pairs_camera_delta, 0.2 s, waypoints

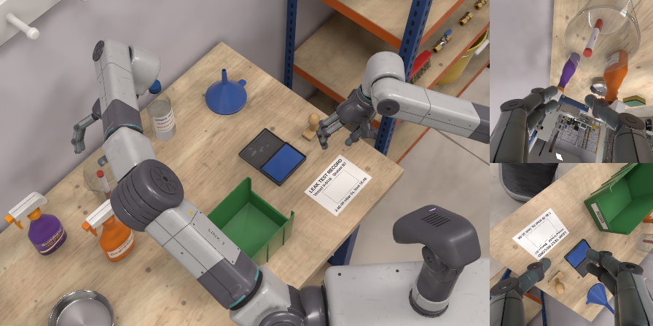R 213 -53 1685, -35 57 74, -90 -1 -43, 51, tips 0 -40 146, 12 29 147, -12 29 147. L -345 -23 1622, -51 78 36, 84 54 3, 40, tips 0 29 146, 12 -28 147, -12 -28 147. Camera 2529, -2 -50 -87

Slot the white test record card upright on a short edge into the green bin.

R: position x=-8 y=+7 z=+23 rotation rx=-0.7 ry=-4.8 rz=+0.6 grip=-14 thumb thumb_x=+0 thumb_y=+12 thumb_z=+0 index index_x=+0 index_y=-3 index_z=+0 middle middle_x=+0 middle_y=-3 middle_z=+0 | L: position x=+0 y=+0 z=+0 grip=+1 thumb thumb_x=+0 thumb_y=+0 thumb_z=+0 index index_x=+0 index_y=+0 index_z=+0 middle middle_x=+0 middle_y=+0 middle_z=+0
